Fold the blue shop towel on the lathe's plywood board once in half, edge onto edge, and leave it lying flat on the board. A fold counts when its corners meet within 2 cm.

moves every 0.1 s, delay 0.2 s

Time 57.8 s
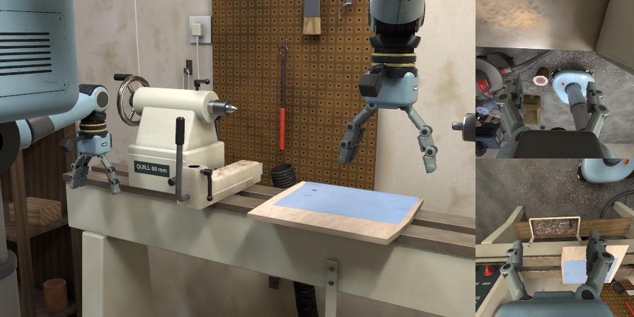C513 R563550458501600500414501551104e537470386 L419597587500600500586500448104e377548520

hold
R500500500500499500500
R500500500500496500500e499503498
R500501501501492499500e499513497
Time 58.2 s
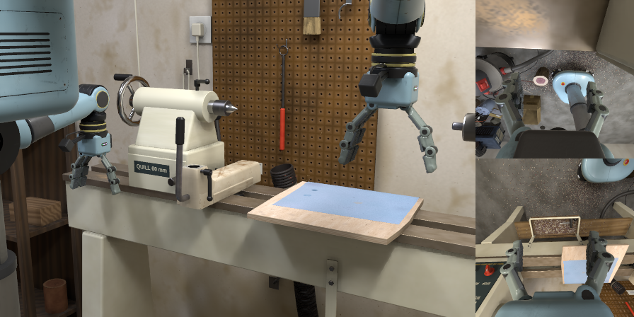C513 R563550458501600501414500551104e537470386 L419597587500600500586500448104e377548520

R501502503502486499500e497520495
R502503504502480498500e496525494
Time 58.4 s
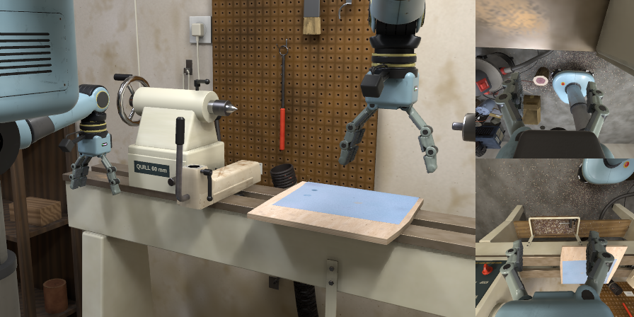C513 R563550458501600501412501548104e537470386 L419597587500600500586500448104e377548520

R501504506502475497500e496531496
R501504509502472497500
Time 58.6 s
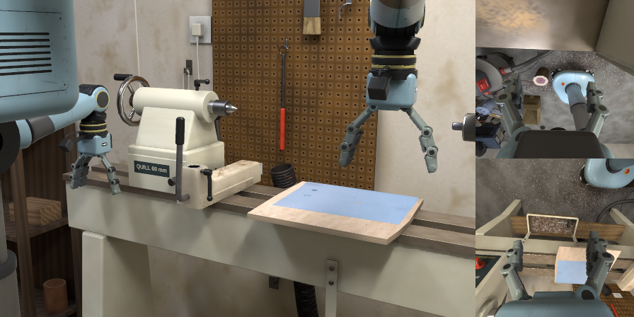C513 R564551459502600502407501537104e537474385 L419597587500600500586500448104e377548520

R500504512503469496500
R499505516503466495500
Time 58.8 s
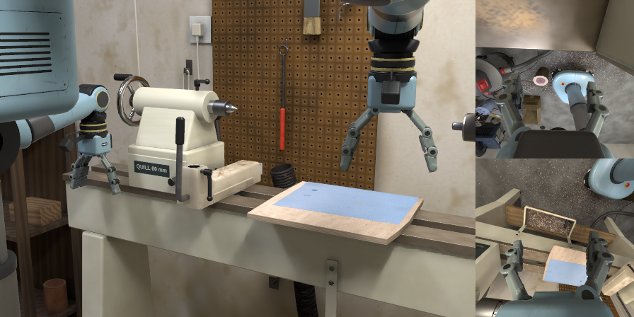C513 R564551461503600504401503517104e536481384 L419597587500600500586500448104e377548520

R498504519502465494500
R498503523502466494500
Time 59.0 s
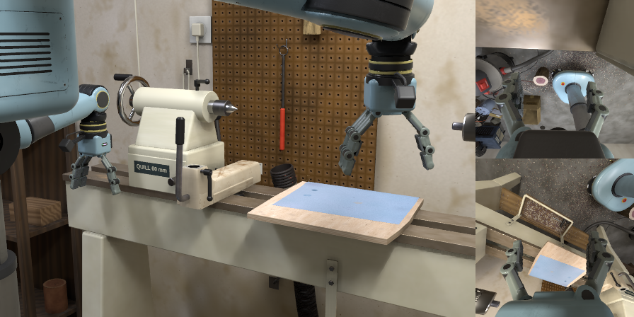C513 R564552463505600507400506493104e535489384 L419597587500600500586500448104e377548520

R497501524502467494500
R495500525501468494500
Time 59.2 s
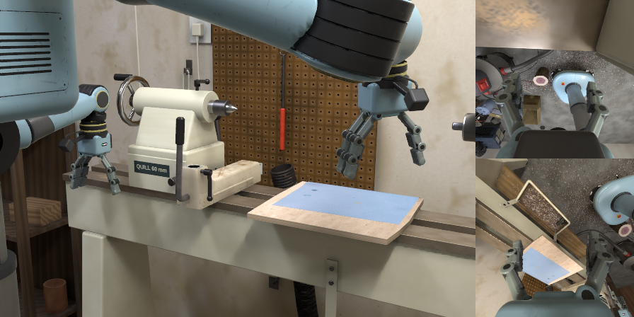C513 R564553468507599510406510467104e533499386 L419597587500600500586500448104e377548520

R494498524501471494500
R494497523501475494500
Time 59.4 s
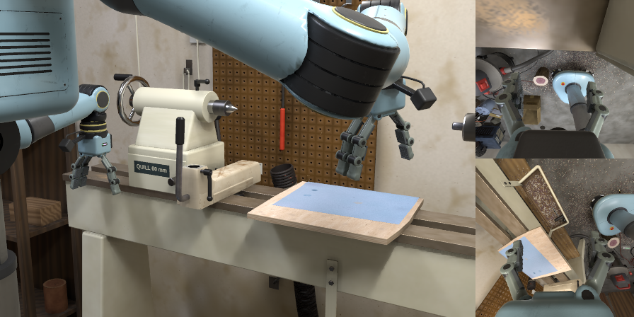C513 R563553473508599513418514445104e531508391 L419597587500600500586500448104e377548520

R495497519501479495500
R495497515500484496500
